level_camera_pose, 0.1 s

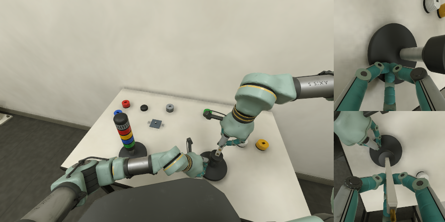R 213 440 281, 1 100 7, 77 -5 63, 2, tips 0 -12 144, 8 5 144, -6 2 144. L 160 615 265, 61 76 24, 71 -65 28, 0, tips 0 6 146, 5 -2 146, -5 -2 146. Base. Head -10 45. Camera 1390, 0 71 70, 100 0 0
R553610320501600507577495563002t500500500i500500500m500500500 L540654316561576524571435528000t500500500i500500500m500500500 B500500500 E500500

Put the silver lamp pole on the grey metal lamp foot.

R554611320502600506589495545028t501534472i474470467m516490488 L540655316560576523571435528050t500469476i463521460m537521461
